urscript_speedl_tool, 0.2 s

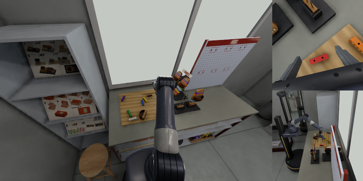R 290 733 653, 46 89 -3, -19 6 -98, 92. Base. Head -12 43. Camera 843, 0 68 73, 100 0 0

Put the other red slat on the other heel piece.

speedl(in_tool([-0.112, -0.061, 0.069, 0.02, 0.69, -0.43]), a=5)
rq_move(41)
set_base([0.000, 0.000, 0.00])
set_head([0.00, 0.00])
